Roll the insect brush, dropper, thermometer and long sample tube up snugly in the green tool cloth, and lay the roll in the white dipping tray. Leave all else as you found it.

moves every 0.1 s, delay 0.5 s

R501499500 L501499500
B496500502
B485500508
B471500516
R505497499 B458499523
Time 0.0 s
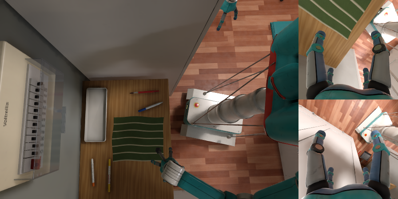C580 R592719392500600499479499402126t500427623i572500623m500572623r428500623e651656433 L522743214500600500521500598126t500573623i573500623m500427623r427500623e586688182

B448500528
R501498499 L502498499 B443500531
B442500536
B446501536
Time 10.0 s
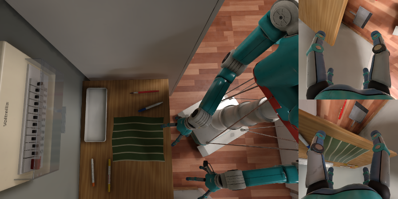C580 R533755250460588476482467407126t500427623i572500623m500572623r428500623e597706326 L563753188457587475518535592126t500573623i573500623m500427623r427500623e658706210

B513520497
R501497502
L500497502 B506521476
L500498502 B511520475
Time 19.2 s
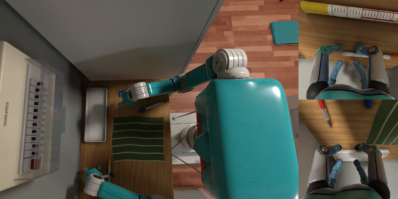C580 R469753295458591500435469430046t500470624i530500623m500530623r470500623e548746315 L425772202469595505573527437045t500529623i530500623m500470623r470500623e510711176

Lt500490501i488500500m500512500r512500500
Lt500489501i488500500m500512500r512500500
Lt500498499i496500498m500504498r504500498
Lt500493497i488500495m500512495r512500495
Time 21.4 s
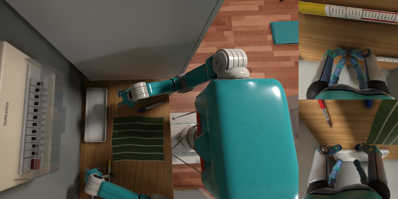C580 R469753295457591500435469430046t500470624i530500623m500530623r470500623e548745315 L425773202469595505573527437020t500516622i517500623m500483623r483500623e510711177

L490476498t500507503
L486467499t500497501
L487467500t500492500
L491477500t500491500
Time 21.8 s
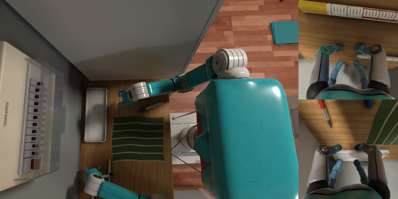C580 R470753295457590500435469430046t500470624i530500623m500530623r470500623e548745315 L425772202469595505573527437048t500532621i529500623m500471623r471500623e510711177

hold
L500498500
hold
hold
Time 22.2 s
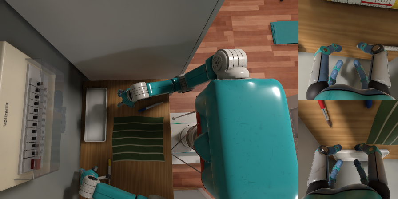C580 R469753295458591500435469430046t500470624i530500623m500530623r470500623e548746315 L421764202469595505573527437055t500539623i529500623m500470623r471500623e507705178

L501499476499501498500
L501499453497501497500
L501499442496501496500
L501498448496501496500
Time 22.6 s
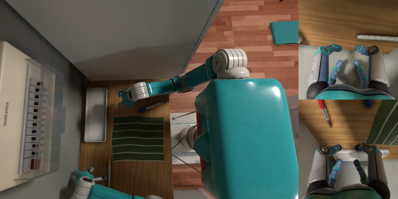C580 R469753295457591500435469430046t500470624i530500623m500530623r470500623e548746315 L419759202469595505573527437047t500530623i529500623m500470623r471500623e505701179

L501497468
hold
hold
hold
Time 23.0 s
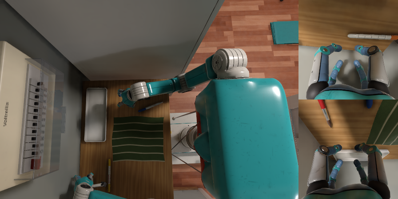C580 R469753295457591500435469430046t500470624i530500623m500530623r470500623e548746315 L419759192472596504573524436046t500530623i529500623m500470623r471500623e504700174

hold
L511510501
L521522503
L520526502
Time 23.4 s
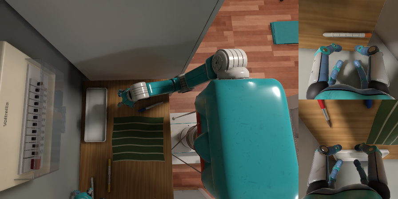C580 R469753295457591500435469430046t500470624i530500623m500530623r470500623e548746315 L419759177475597501573519435046t500530623i529500623m500470623r471500623e503697170

L512519502
L505514502
L502510501
L501504501
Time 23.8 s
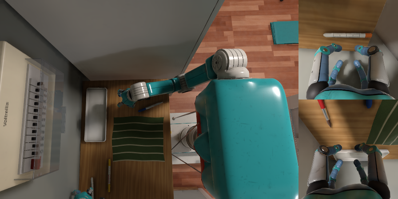C580 R469753295457591500435469430046t500470624i530500623m500530623r470500623e548745315 L420761178475597500573519434046t500530623i529500623m500470623r471500623e505701168

L501500501
hold
Lt500496500i496500500m500504500r504500500
Lt500488500i489500500m500512500r511500500
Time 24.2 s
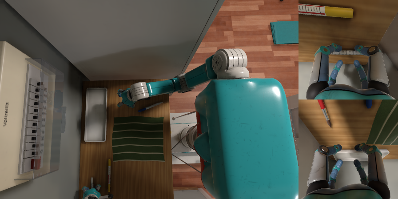C580 R469753295458591500435469430046t500470624i530500623m500530623r470500623e548746315 L426771179475597500573519435046t500530623i529500623m500470623r471500623e510710165

L501499500501499500500t500488500i489500500r511500500
Lt500489500i488500500m500512500r512500500
L500498500500500500500t500497498i495500498m500505498r505500498
L500497500t500491496i488500494m500512494r512500494
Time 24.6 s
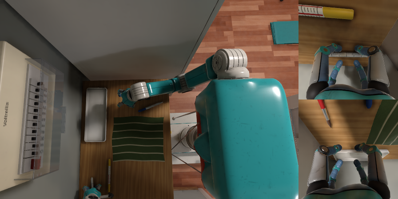C580 R470753295457590500435469430046t500470624i530500623m500530623r470500623e548745315 L426772179475597500573519435046t500530623i529500623m500470623r471500623e510710166

Lt500499500i499500500m500502500r501500500
Lt500494498i492500497m500508497r508500497
Lt500498500i495500499m500505499r504500499
Lt500498499i495500498
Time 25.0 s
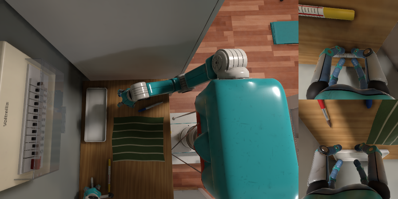C580 R469753295458591500435469430046t500470624i530500623m500530623r470500623e548746315 L426773179475597501574519435023t500517623i519500623m500481623r481500623e510710166

Lt500498499r504500498
hold
hold
L501496500
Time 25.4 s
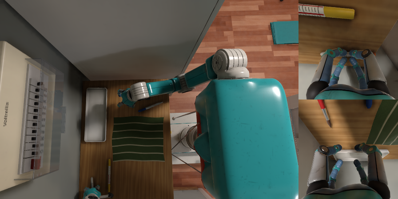C580 R470753295457591500435469430046t500470624i530500623m500530623r470500623e548745315 L426772179475597501574519435013t500513622i514500621m500487621r487500621e510710166

L501490502
L502478509500500501500
L504469520500501503500t500498499i496500498m500503498r503500499
L509474537500502507500t500497499i496500498m500504498r504500499
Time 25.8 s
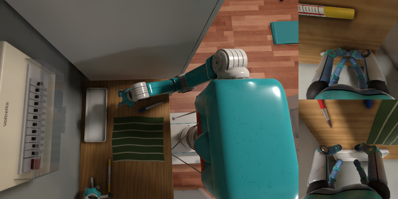C580 R470753295457591500435469430046t500470624i530500623m500530623r470500623e548746315 L426772179475597501574519435012t500513622i514500622m500487622r487500621e510710166

L500506493500499499500t500503501i503500502m500498501r496500502
Lt500497499i495500498m500506498r504500498
Lt500491495i487500492m500514492r513500492
L500498501t500488493i483500489m500517489r517500489
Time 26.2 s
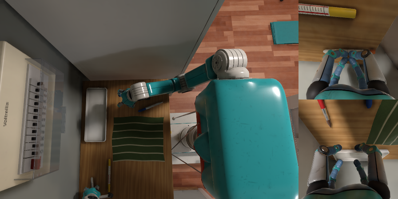C580 R469753295458591500435470430046t500470624i530500623m500530623r470500623e548746315 L426768181475597501573519435006t500511621i510500620m500491620r490500619e510711165

Lt500490494m500516490r515500491
Lt500513504i514500505m500486504r486500505
L501499499500500499500t500521504i522500505m500478504r478500505
L501499500500500497500
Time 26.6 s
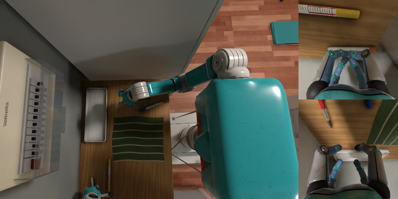C580 R469753295457591500435469430046t500470624i530500623m500530623r470500623e548745315 L426766181475597500574520435006t500511621i509500620m500492620r490500620e511711164

L501500500500500497500
L500502500500500498500
L501507499i502500500r498500500
L501509499
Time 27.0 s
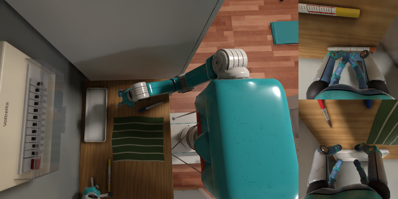C580 R469753295457591500435469430046t500470624i530500623m500530623r470500623e548746315 L426766181474597501574520435002t500508620i507500619m500493620r493500619e511711165

L500509500
L500507500
L500504500
L501502500
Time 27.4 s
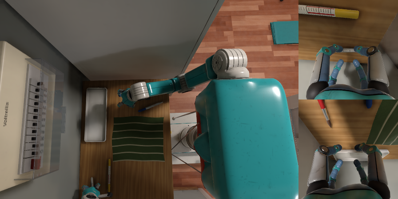C580 R469753295457591500435469430046t500470624i530500623m500530623r470500623e548746315 L426768181478598501574517435041t500527623i527500623m500473623r473500623e509709166

hold
hold
Lt500495500i494500500m500506500r506500500
L501500500501500500500t500489500i487500500m500512500r512500500
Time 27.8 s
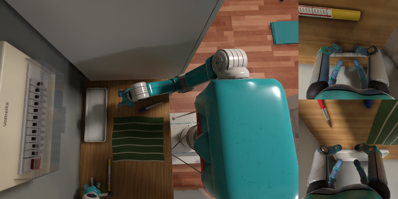C580 R469753295458591500435469430046t500470624i530500623m500530623r470500623e548746315 L426772181478598501574517435042t500528623i528500623m500472623r472500623e508708169

Lt500489500i487500500m500512500r512500500
L501500500t500497500i496500499m500503499r503500499
Lt500494498i490500496m500510496r510500496
Lt500493497i488500494m500512495r512500494
Lt500493497r512500495
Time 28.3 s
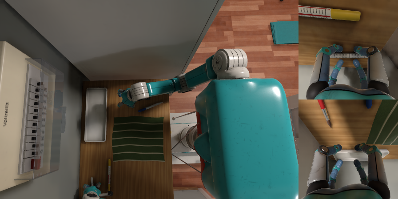C580 R470753295457591500435469430046t500470624i530500623m500530623r470500623e548746315 L426773181478598500574517435037t500525623i525500624m500475623r475500623e508707169

Lr508500497
Lt500494497i490500495m500510495r509500496
Li488500494m500511494r510500495
hold
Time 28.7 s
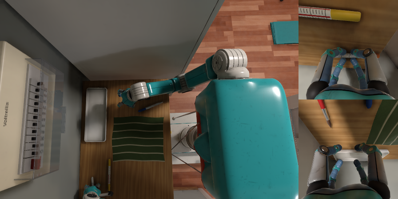C580 R469753295457591500435469430046t500470624i530500623m500530623r470500623e548746315 L426773181478598501574517435017t500516622i514500622m500485622r485500622e508708169

L501497500m500512494
L501493500
L502485503
L506472509500501501500r510500495
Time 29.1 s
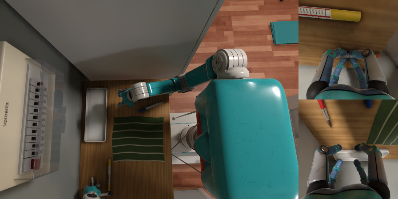C580 R469753295457591500435469430046t500470624i530500623m500530623r470500623e548746315 L426773181478598501574517435015t500514621i514500622m500486622r486500622e508708169

L514465518500501502500
L525471531500501503500r511500495
L533482543499502504500t500493497i486500493m501514492r512500494
L538491551499502505500t500492496i484500491m501516491r514500492
L539496554500502506500t500491495i483500490m501517489r515500491
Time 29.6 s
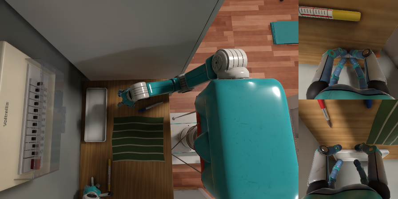C580 R469753295458591500435469430046t500470624i530500623m500530623r470500623e548746315 L426771182479598501574517435014t500514621i513500622m500486622r486500621e509709168

L540497554500502506500
L541497554500502505500t500494497i487500493m501514492r512500494
L539497553500502505500t500496498i488500494m501512493r510500495
L537497552500502506500m501512493
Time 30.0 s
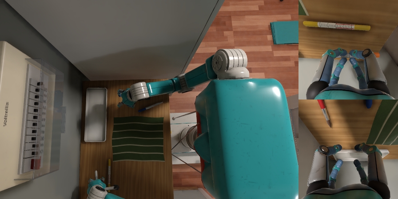C580 R469753295458591500435469430046t500470624i530500623m500530623r470500623e548745315 L436760194474597501572520434014t500514621i513500622m500486622r487500622e516719164

L538497552500503506500m501512493
L537498549500503505500m501512493
L530498541500502504500
L520499529500501503500
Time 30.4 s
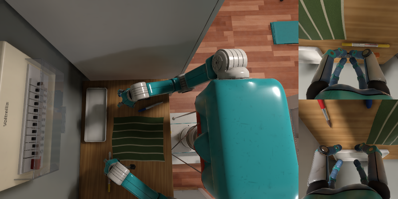C580 R469753295458591500435470430046t500470624i530500623m500530623r470500623e548745315 L454759217466594502568526432014t500513621i513500622m500486622r487500622e525729170

L510499515i488499494m501512493r510499495
Li488499494m501512493r510499495
Li488499494m501512493r510499495
L500498500i488499494m501512493r510499495
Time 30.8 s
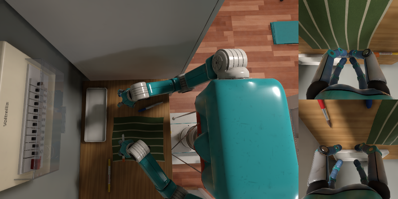C580 R470753295457591500435469430046t500470624i530500623m500530623r470500623e548745315 L470758238458591503563531429014t500514621i513500622m500486622r487500622e532734180

R501499500 Li488499494m502512493r510499495
L501499500i488499494m502512493r510499495
R501499500e504495501 Li488499494m502512493r510499495e502495498
R500499500e507490501 Lt500496498i488499494m502512493r510499495e503490497
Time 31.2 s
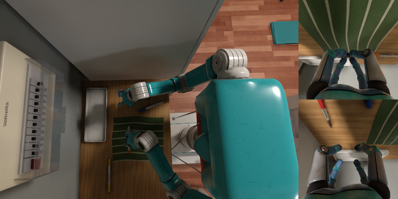C580 R469753295457591500435469430046t500470624i530500623m500530623r470500623e548746315 L475758246456590503562533429014t500514621i513500622m500486622r487500622e534735185

Re509487501 Li488499494m502512493r510499495e504487498
Re510486501 Li488499494m502512493r510499495e506486498
R501499500e510484502 L500499500i488499494m502512493r510499495e506485498
Re510483502 Li488499494m502512493r510499495e506484499
Re509483502 Li488499494m502513493r510499495e505484499
Re508484501 Li488499494m502513493r510499495e504484499
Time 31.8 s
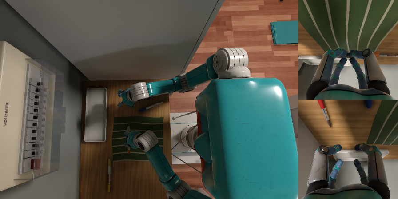C580 R469753295457590500435469430046t500470624i530500623m500530623r470500623e549743315 L475758246456590503562533429014t500514621i513500622m500486622r487500622e534733184

R501498500e507485501 L501498500i488499494m502513493r510499495e504485499
Re505487500 Li488499494m502513493r510499495e504488500
Re504490500 Li488499494m502513493r510499495e503490500
L501498500i488499494m502513493r510499495
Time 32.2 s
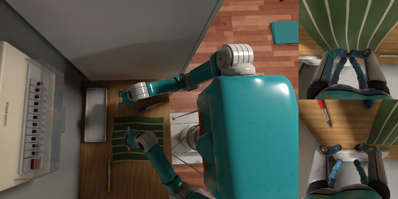C580 R469753295458591500435470430046t500470624i530500623m500530623r470500623e553737315 L475759246456590503562533429014t500514621i513500622m500486622r487500622e537726184

R500497500 Lt500496499i488499494m502513493r510499495
Li488499494m502513493r510499495
L500497500i488499494m502513493r510499495
Li488499494m502513493r510499495
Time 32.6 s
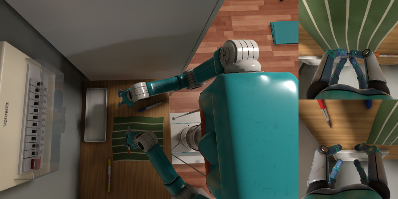C580 R470753295458591500435470430046t500470624i530500623m500530623r470500623e556730316 L475758246456590503562533429014t500514621i513500622m500486622r487500622e538720184

Li488499494m502513493r509499495
L500500500i488499494m503513493r509499495
L500515501i488499494m503513493r509499495
L500529503i488499494m503513493r509499495
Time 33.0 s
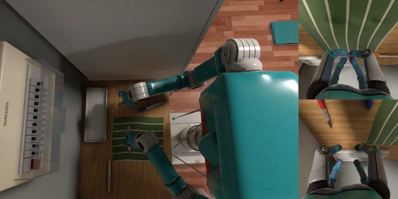C580 R470753295458591500435470430046t500470624i530500623m500530623r470500623e557729316 L475759246456590503562533429014t500514622i513500622m500486622r487500622e539719184

L499530502i488499493m503513493r509499495
L498523501i490499495m502511494r508499496
L499511501t500499499i496500498m501504498r503500498
L500500501t500501500i501500500m500499500r499500500
L501495500t500502500i502500500m500498500r498500500
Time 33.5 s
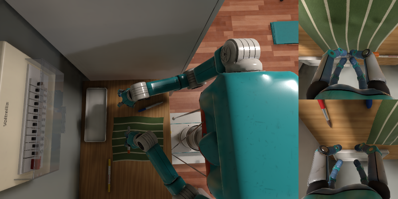C580 R469753295457591500435469430046t500470624i530500623m500530623r470500623e557729316 L475761246456590503562533429014t500514622i513500622m500486622r487500622e539719184

Lt500504500i504500500m500496500r497500500
L500497500t500505500i505500500m500495500r496500500
Lt500508501i509500501m500492501r491500501
Lt500507501i508500501m500493501r491500501
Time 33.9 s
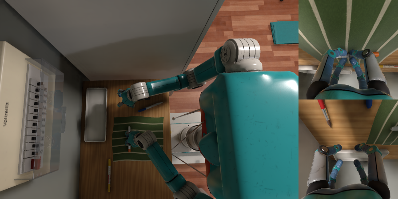C580 R469753295457591500435469430046t500470624i530500623m500530623r470500623e557729316 L474772247456590503562533429014t500514622i513500622m500486622r487500622e540719186

Lt500505501i506500501m500494501
L501497500
L501493500i502500500r498500500
L499488497t500504500i505500500m500496500r496500500
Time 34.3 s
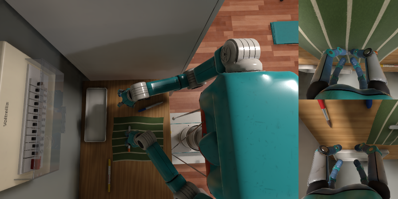C580 R469753295457591500435469430046t500470624i530500623m500530623r470500623e557729316 L474771247456590503562533429022t500518622i517500622m500483622r484500622e540719186

L492478487t500505500i505500500m500495500r495500500
L484470475500500499500
L473475461500499493500
L465486451499499486500
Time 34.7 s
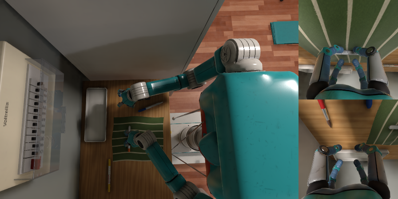C580 R469753295457591500435469430046t500470624i530500623m500530623r470500623e557729316 L474771247456590503562533429036t500525623i524500623m500475623r476500623e540719186

L462493446499500483500
L463496445499500483500
L465497446499499484500
L467497449499499485500
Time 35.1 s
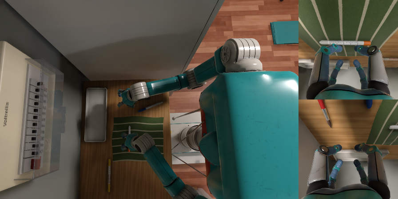C580 R470753295457590500435469430046t500470624i530500623m500530623r470500623e557729316 L471763242456590503562533429044t500529623i529500623m500471623r471500623e538719181

L472497458499500488500
L479497469500500491500
L486497478500499494500
L493497488
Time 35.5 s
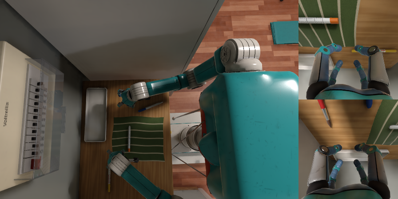C580 R469753295457591500435469430046t500470624i530500623m500530623r470500623e557729316 L455760220478597501568517429046t500530623i530500623m500470623r470500623e525709174

L499498496499500499500
hold
hold
R502499501
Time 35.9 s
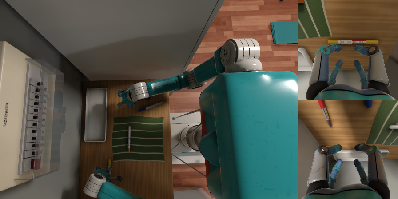C580 R469753295457591500435469430046t500470624i530500623m500530623r470500623e557729316 L442759202497600501570503429046t500530623i530500623m500470623r470500623e512694176

R511504508501499495500e507500499
R530512521502498487500e516502497
R550519532502497480500e526504496
R559519534501496478500e530505495
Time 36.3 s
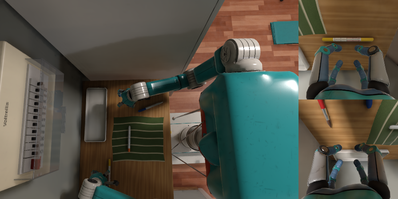C580 R469753295457591500435469430046t500470624i530500623m500530623r470500623e557729316 L441759199500600500571500429046t500530623i530500623m500470623r470500623e509689179

R551513526500496481500e524504495
R530506514499498489500e513502497
hold
hold
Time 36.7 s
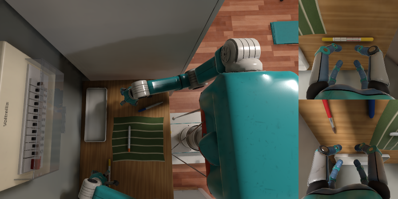C580 R476756299466594500434476429046t500470624i530500623m500530623r470500623e560729315 L440759199499600500571500429046t500530623i530500623m500470623r470500623e509688179

hold
hold
R499512501 L507509501
R497524501501499500500 L514519501
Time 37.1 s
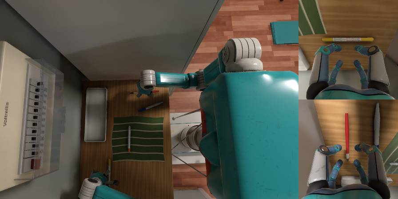C580 R496762310490600499434493426046t500470624i530500623m500530623r470500623e570731313 L441759199499600500571500429046t500530623i530500623m500470623r470500623e509688179

R498523501 L516522502500499500500
R499516500 L512519502
R500512500 L507516502
R500508501 L503513500
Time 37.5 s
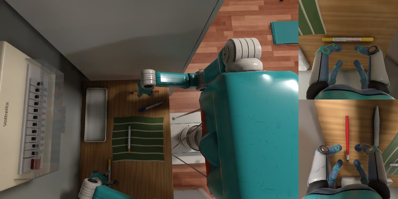C580 R496762310491600499433493426046t500470624i530500623m500530623r470500623e570731313 L441759199499600500571500429046t500530623i530500623m500470623r470500623e509688179

L500510500
L500507499
hold
L500499500
